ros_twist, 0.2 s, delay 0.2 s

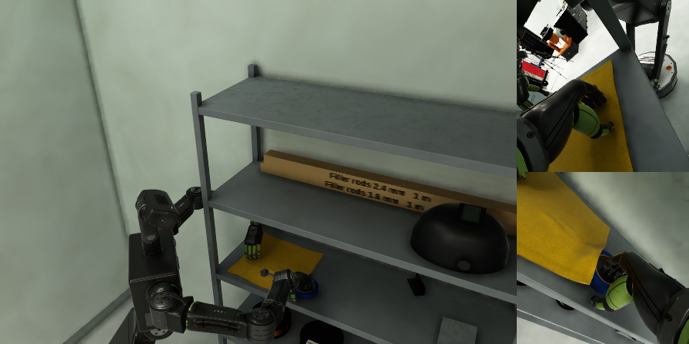R 563 -20 20, 14 7 -99, 69 71 15, 52, tips 15 14 124, 21 81 125, 4 81 125, -12 82 122, -27 83 109. L 437 286 17, 5 -3 -100, 53 85 0, 42, tips 15 -18 124, 21 -75 125, 4 -75 125, -12 -76 122, -27 -78 109. Camera 119 -1385 1371, 19 86 -48, 97 -23 -4

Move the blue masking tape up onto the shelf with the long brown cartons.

right_twist: {linear: {x: 0.000, y: 0.000, z: 0.000}, angular: {x: 0.00, y: 0.00, z: 0.00}}
right_gripper: {position: 0.040}
right_thumb: {thumb_x: 0.000, thumb_y: 0.006, thumb_z: 0.000}
right_index: {index_x: 0.000, index_y: -0.012, index_z: 0.000}
right_middle: {middle_x: 0.000, middle_y: -0.012, middle_z: 0.000}
right_ring: {ring_x: 0.000, ring_y: -0.012, ring_z: 0.000}
right_little: {little_x: 0.000, little_y: -0.010, little_z: 0.000}
left_twist: {linear: {x: 0.000, y: 0.000, z: 0.000}, angular: {x: 0.00, y: 0.00, z: 0.00}}
left_gripper: {position: 0.043}
left_thumb: {thumb_x: 0.000, thumb_y: 0.000, thumb_z: 0.000}
left_index: {index_x: 0.000, index_y: 0.000, index_z: 0.000}
left_middle: {middle_x: 0.000, middle_y: -0.006, middle_z: 0.000}
left_ring: {ring_x: 0.000, ring_y: 0.000, ring_z: 0.000}
left_little: {little_x: 0.000, little_y: 0.000, little_z: 0.000}
